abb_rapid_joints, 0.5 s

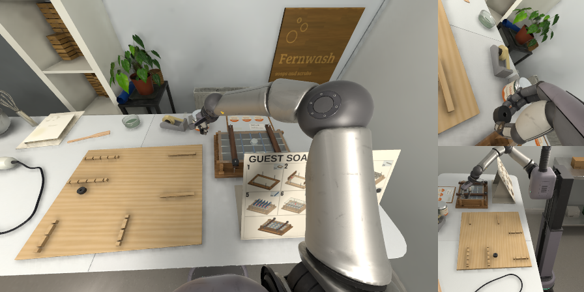R joints 131 11 37 85 118 28 -146, 592 16 138, 1 -1 -100, 92 39 1, 19, tips 12 23 104, 20 56 105, 5 54 105, -9 36 47. Torso joints 841. Base. Head -6 49. Camera 121 -5 562, 66 -7 -75, -10 -100 0
MoveAbsJ [130.7,11.1,37.2,84.7,118.1,28.4,-145.7], vmax, fine, tool0;
g_MoveTo 19.3;
Set_thumb [11.9,22.8,104.2];
Set_index [19.6,55.8,104.8];
Set_middle [4.8,53.6,105.2];
Set_ring [-9.1,35.8,47.2];
Set_torso [841.1];
Set_base [0.0,0.0,0.0];
Set_head [-5.6,48.7];

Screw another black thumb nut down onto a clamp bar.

MoveAbsJ [131.9,11.0,36.7,86.1,117.6,27.9,-144.5], vmax, fine, tool0;
g_MoveTo 4.3;
Set_thumb [12.0,35.8,101.1];
Set_index [18.9,49.6,103.2];
Set_middle [4.8,47.9,102.3];
Set_ring [-9.1,35.9,47.3];
Set_base [74.9,-32.9,0.0];
